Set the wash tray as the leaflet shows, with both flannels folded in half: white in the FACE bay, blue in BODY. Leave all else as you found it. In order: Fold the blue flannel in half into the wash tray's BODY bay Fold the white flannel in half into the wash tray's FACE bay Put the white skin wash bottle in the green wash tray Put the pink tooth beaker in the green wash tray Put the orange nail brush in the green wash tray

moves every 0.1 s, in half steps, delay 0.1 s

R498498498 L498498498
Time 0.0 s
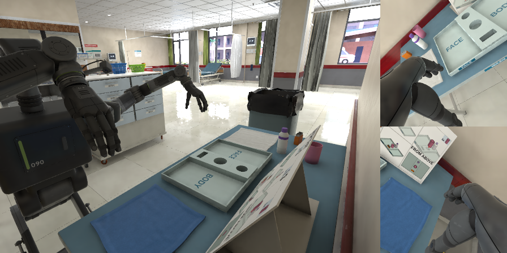C519 R448546355500600500578500437096t515488623i521606624m504606625r487607622l472604602e385523309 L505567513500600500422500563096t515512623i521394624m504394625r487393622l472396602e417548528

hold
R500500498504500499500
R502500500507500497500
R502500500513502493500e492502491
R502500502517502493500 L500496498
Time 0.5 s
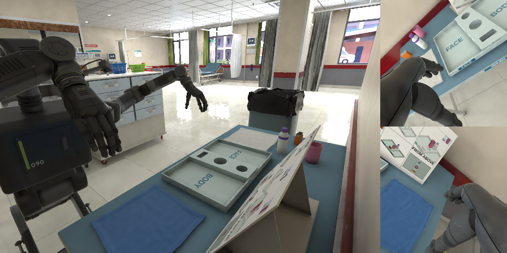C519 R449546355502600503578501437096t515488623i521606624m504606625r487607622l472604602e385524308 L505567513500600500422500563096t515512623i521394624m504394625r487393622l472396602e417548528

R504500501523504492500e486508482
R507500505529504491500e484508481
R505498505534506487500e477510474
R505496507538506487500e479516473
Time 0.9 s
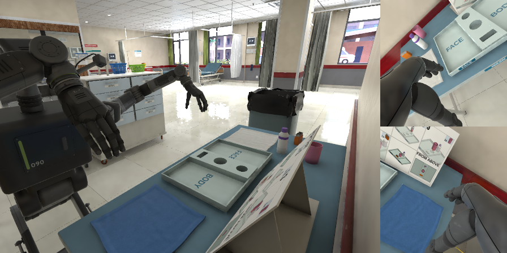C519 R450546357508598520576507435096t515488623i521606624m504606625r487607622l472604602e382525305 L505567513500600500422500563096t515512623i521394624m504394625r487393622l472396602e417548528

R503490507544508486500e474518470
R503486507550510485500e467518467
R501478506556512485500e461518465
R499472504562512484500e457524463
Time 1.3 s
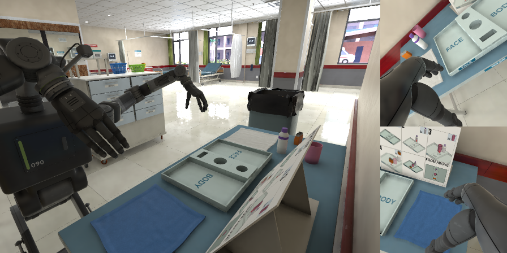C519 R452543360522582553573523435096t515488623i521606624m504606625r487607622l472604602e373529296 L505567513500600500422500563096t515512623i521394624m504394625r487393622l472396602e418548528

R494462503566514486500e452526462
R490456502573514488500e453530464
R487448505578512492500e451530466
R481450510583508497500e456536470
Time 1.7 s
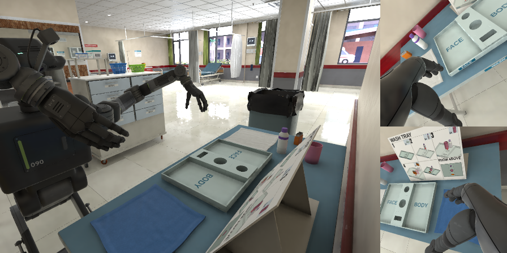C519 R451534363533550580570543444096t515488623i521606624m504606625r487607622l472604602e366533291 L505567513500600500422500563096t515512623i521394624m504394625r487393622l472396602e417548528

R476442523592502503500e456532474
R470442538598494514500e474532482
R471444550596486523500e494530491
R477446553591482528500e512528498
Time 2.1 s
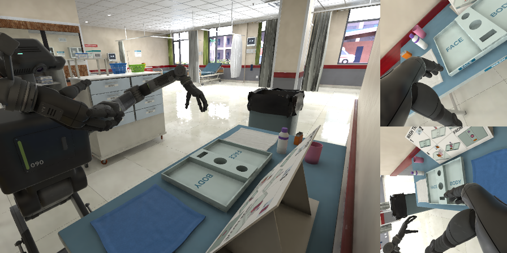C519 R446521369533493594567572482096t515488623i521606624m504606625r487607622l472604602e358540286 L505567513500600500422500563096t515512623i521394624m504394625r487393622l472396602e418548528

R484446546590480534500e520532500
R493446528591482538500e525528505
R504448511590486544500e523530504
R517454495590490548500e525532505
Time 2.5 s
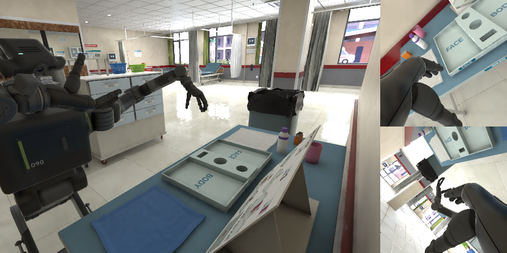C519 R445506377532439572542578546096t515488623i521606624m504606625r487607622l472604602e361547286 L505567513500600500422500563096t515512623i521394624m504394625r487393622l472396602e418548528

R529464478589494553500e523532506
R540474462588498555500e519530505
R547482445588504557500e513528504
R549492426584510558500
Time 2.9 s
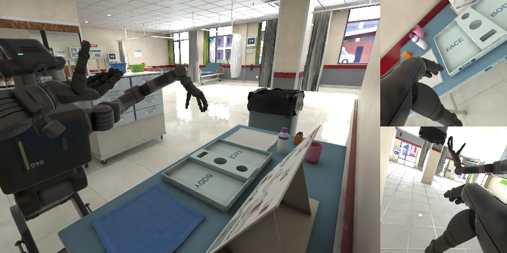C519 R452500370555424533519551584096t515488623i521606624m504606625r487607622l472604602e364551286 L505567513500600500422500563096t515512623i521394624m504394625r487393622l472396602e418548528

R549506414580514560500
R546522406579516563500e491518494
R540540407575516563500e489516494
R531560413569516564500e487514494
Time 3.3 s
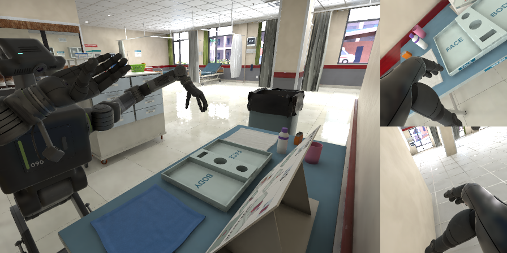C519 R464505348587454483518498598096t515488623i521606624m504606625r487607622l472604602e362556285 L505567513500600500422500563096t515512623i521394624m504394625r487393622l472396602e418548528

R519574425563516566500e485510495
R507588440560516568500e489512496
R495596454556514569500e489510496
R482602469551510568500e487508496
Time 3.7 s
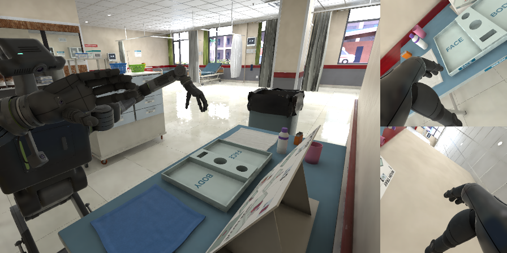C519 R467522335594503466534472590096t515488623i521606624m504606625r487607622l472604602e360558284 L505567513500600500422500563096t515512623i521394624m504394625r487393622l472396602e417548528

R470600479545508567500e487508496
R457598490541506568500e489508496
R447592500536504564500e491508498
R440582507532502561500e491508498
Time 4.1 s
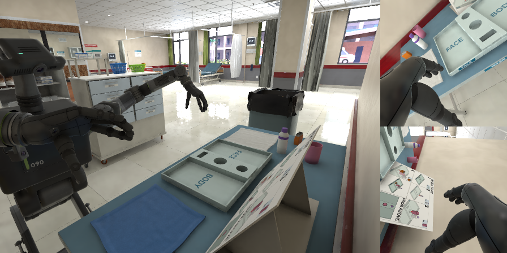C519 R460544332578555470554466577096t515488623i521606624m504606625r487607622l472604602e357560283 L505567513500600500422500563096t515512623i521394624m504394625r487393622l472396602e418548528

R433572512527502560500e491504498
R428564516525500556500e491502498
R428554516520496551500e491504498
R428544516517494548500e491504498
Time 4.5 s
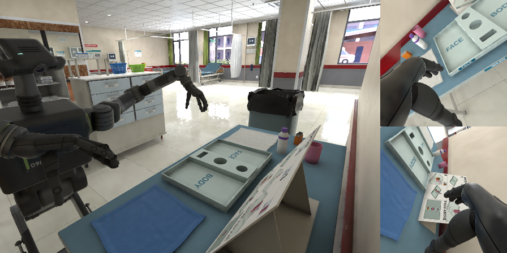C519 R443562336545588485567478571096t515488623i521606624m504606625r487607622l472604602e353562282 L505567513500600500422500563096t515512623i521394624m504394625r487393622l472396602e418548528

R429536513514494544500e494502499
R435528512512494541500e496502499
R439522511511494535500e498504500
R445516508510494531500
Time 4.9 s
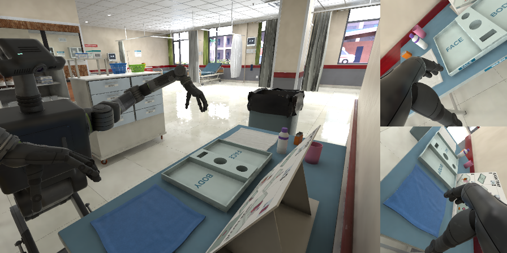C519 R430568339521598494568489573096t515488623i521606624m504606625r487607622l472604602e352563282 L505567513500600500422500563096t515512623i521394624m504394625r487393622l472396602e418548528

R452512507507496525500
R460508503504496522500
R468504504503496516500
R478502502502496512500
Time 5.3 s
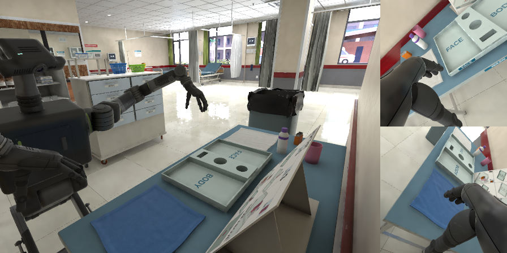C519 R419571341504600499566498575096t515488623i521606624m504606625r487607622l472604602e350563282 L505567513500600500422500563096t515512623i521394624m504394625r487393622l472396602e418548528

R488500500501498508500
hold
hold
R500500498
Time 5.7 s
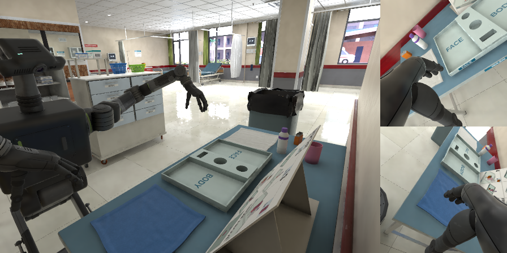C519 R417571341500600500566500575096t515488623i521606624m504606625r487607622l472604602e350563282 L505567513500600500422500563096t515512623i521394624m504394625r487393622l472396602e418548528

hold
hold
R497498496
hold
hold
R500500498
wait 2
B500506500
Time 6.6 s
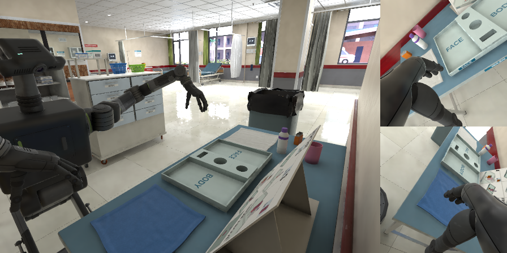C519 R417571341500600500566500575096t515488623i521606624m504606625r487607622l472604602e350563282 L505567513500600500422500563096t515512623i521394624m504394625r487393622l472396602e418548528

B501517500
B502530500
B502541500
B502550500
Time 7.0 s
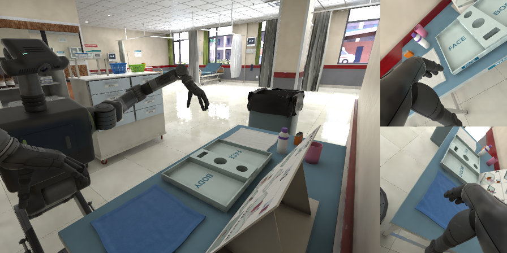C519 R421571345500600500566499575096t515488623i521606624m504606625r487607622l472604602e355563286 L509566517500600500422500563096t515512623i521394624m504394625r487393622l472396602e422548533

B503554500
B503555500
B503551500
B502546500
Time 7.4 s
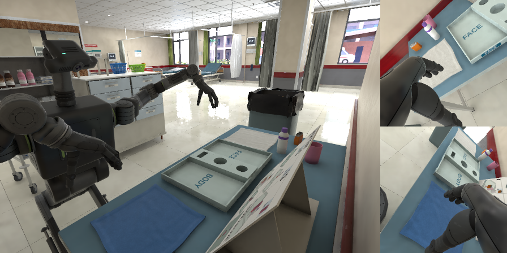C519 R437571363500600500566500575096t515488623i521606624m504606625r487607622l472604602e370563303 L525567535500600500422500563096t515512623i521394624m504394625r487393622l472396602e437548550

B502537500
B501525500
B501512500
hold
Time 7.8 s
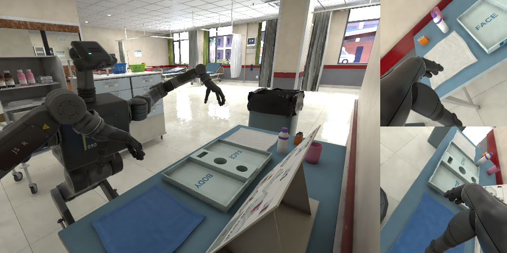C519 R448571375500600500566500575096t515488623i521606624m504606625r487607622l472604602e380563315 L536568548500600500422500563096t515512623i521394624m504394625r487393622l472396602e448548562

hold
hold
hold
hold
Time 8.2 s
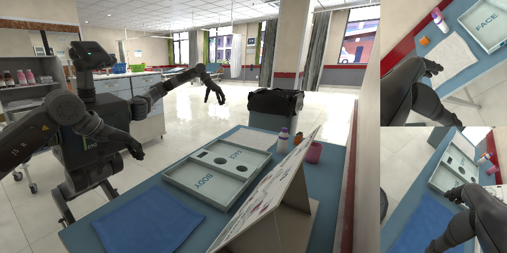C519 R447571374500600500566500575096t515488623i521606624m504606625r487607622l472604602e380563315 L535566547500600500422500563096t515512623i521394624m504394625r487393622l472396602e448548562

hold
hold
hold
hold
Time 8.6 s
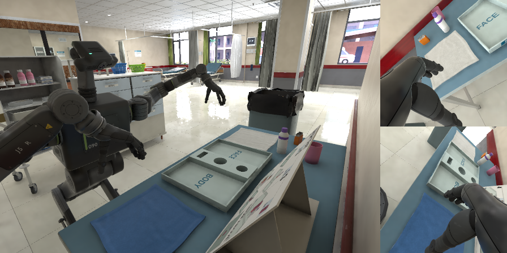C519 R448571375500600500566500575096t515488623i521606624m504606625r487607622l472604602e381563316 L536567547500600500422500563096t515512623i521394624m504394625r487393622l472396602e448548562

hold
R500516500t500504501i500496501m500496500r500496500l500497502 L494502479500502500500t500499500i500501500m500501500r500501500l500501500
R500532500500502500500t500507501i500493501m500492500r500492500l500495503 L489506453500504500500t500498501i500502501m500503500r500503500l500502501
R500542500t500508501i500493501m500488500r500488500l500491504 L482512426500508500500t500493502i500504501m500504500
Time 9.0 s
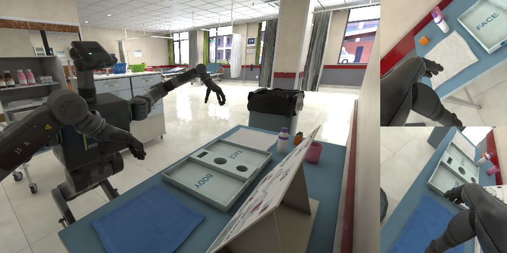C519 R448572375500600500566500575096t515489623i521604625m504605625r488606622l472604603e381563316 L536567546500600500423500564096t515512623i521395624m504394625r487393622l472396602e448548562

R498544500t500508500i500493500m500488500r500489500l501491504 L479516408500510500500t500496501m500502500r500502500
R500546500500502500500t500511500i500490500m500488500r500489500l501493503 L474518395500512500500t500496501i500503501r500503500l500502501
R500544500t500512500i500489500m500494500r500494500l500492502 L473518387500512500500t500492501i500504501m500501500r500505500l500504502
R500544500502502500500t500513500i500489500m500492500r500492500l500491502 L470518385500514500500t500499500i500503500m500504500l500501501
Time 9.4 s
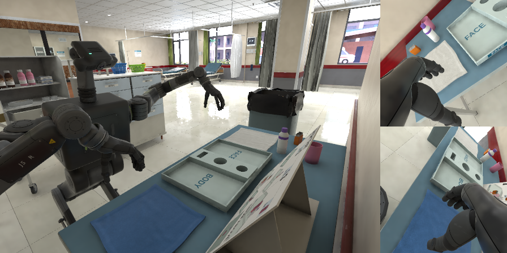C519 R448583376500600500567500574072t515503624i521591626m504588625r488589622l473592608e378570316 L531571526500600500428500569092t515506625i521399626m504397625r488398622l472399604e445549563

R500546500502502498500t500512500i500489500m500493500r500493500l500491501 L470518385498516500500t500493501i500504501m500503500r500505500l500503502
R500548500500502498500t500504500i500495500m500493500r500494500l500496500 L472514385498516500500t500502499i500499499r500502500l500497499
R500550502500502500500t500508500i500496500m500497500r500494500l500495500 L473514387498516500500t500499499i500502499m500505500r500504500l500501501
R500550502500502500500t500499500m500498500r500498500l500499500 L472514385500518500500t500500499l501504502
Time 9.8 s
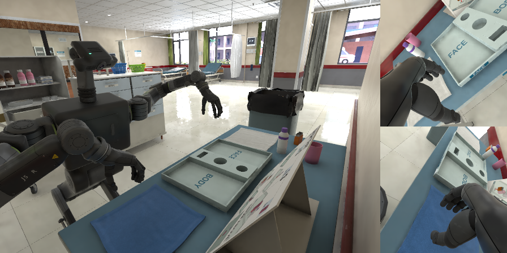C519 R448593376500600500568500573051t515514624i521580626m504580625r488581622l473582609e375575316 L525575503500600500436500577085t515501625i521403626m504400625r488403622l472400605e450548562

R500544500500502500500t500502500i500497500r500496500l500497500 L472512385500518500500t500497500i500504500m500505500r500505500l500504502
R500526498t501515497i500490499m500494499 L472512383498520500500i500502500m500501500l500503502e568508481
Rt500501500i500498500m500498500r500498500l500499500 L472514385498520500500t500489501i500506501m500503500r500504500l500505502e577516475
Rm500498500 L472516385498522500500t500499500i500502500r500502500l500501500
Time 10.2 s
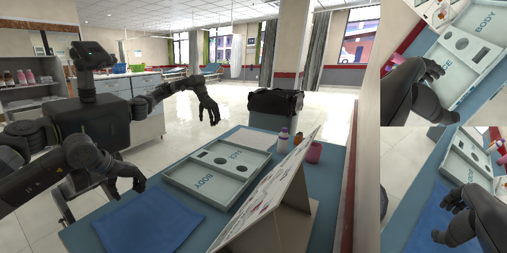C519 R449600376500600500569500573035t516524623i521573625m504576625r488577622l472579609e373578317 L519578479500600500447500585078t515499625i521407625m504406625r488408622l472405607e463549558

Rt499493501 L472516385500522500500t500498499i500504500m500505500r500504500l500503501
L470514384500524498500t500500499m500505500l500504501
Rl500499500 L470514385500524498500t500497500i500504500m500505500r500505500l500507502
L470514385498526500500t500496500i500504500m500505500
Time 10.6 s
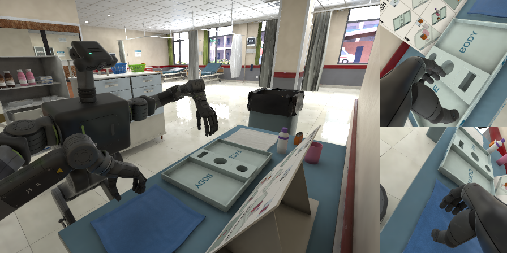C519 R449600376500600500569500573043t515518624i521576626m504576625r488577622l472579609e373578317 L514581459500600501459499591069t515495624i521411626m504411625r488412621l472409608e478552551

L472514385498526500500t500495500i500504500m500505500r500505500l500505500
L470514385500526500500i500504500m500505500
L470512385500526498500t500496500i500504500m500505500r500504500l500504500e582534393
L470512385500528498500t500496500i500504500m500504500r500503500e570528387
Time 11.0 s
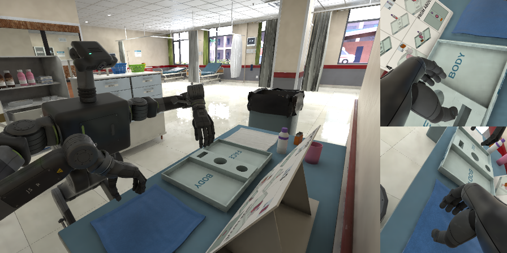C519 R449600376500600500569500573043t515518624i521576626m504576625r488577622l472578609e373578317 L508585432499600501479499598058t515490624i521417626m504418625r488418622l472416609e502562527

L469514388498530500500t500496500i500502500m500501500r500504500l500504500
L469516390498530500500t500484498i500508499m500504499
L471516387498530500500t500497500i500505500m500504500r500503500
L471514387500532498500t500494500i500504500l500501500
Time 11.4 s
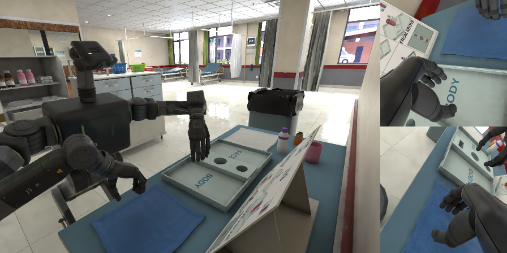C519 R449600376500600500569500573043t515518624i521576626m504576625r488577622l472578609e373578317 L503588412499600500497500600046t515482624i521421625m504421625r488422622l472420609e510566509

L471514387500534498500t500504500i500499500
L472514391498534498500t500503500i500499500e509510384
L469514390498534500500e501506384
L470514392498534500500
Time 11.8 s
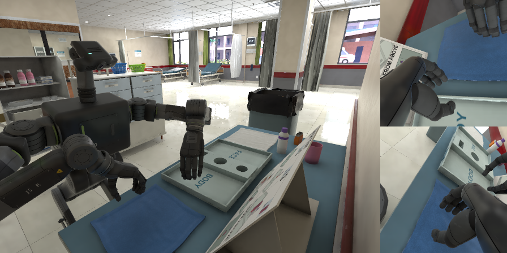C519 R449600376500600500569500573043t515518624i521576626m504576625r488577622l472578609e373578317 L496592386500600501524499597043t515482624i521424625m504424625r488423622l472421609e514570478

L469516388498536498500
L471518389498536498500
L469516390498538500500
L470516396498538500500
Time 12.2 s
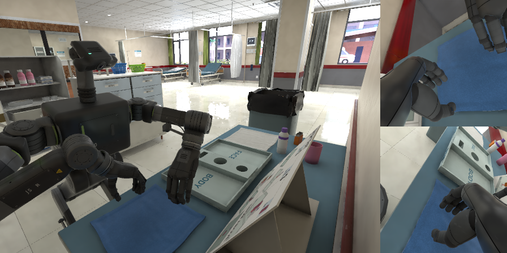C519 R449600376500600500569500573043t515518624i521576626m504576625r488577622l472578609e373578317 L490596363500600501548500588044t515482624i521423625m504424625r488423622l472421609e509571453

L474514403498536498500
L481512422498528498500
L487508443500520498500
L493502471498512500500
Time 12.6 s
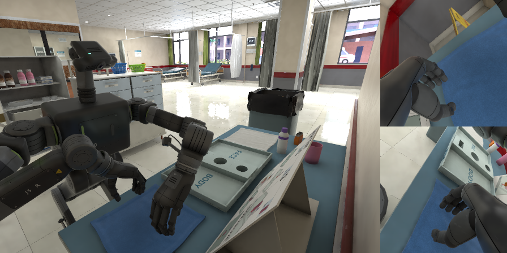C519 R449600376500600500569500573043t515518624i521576626m504576625r488577622l472578609e373578317 L485599344500600501567500575044t515482624i521423625m504424625r488423622l472421609e498569433

L496498491
hold
hold
hold
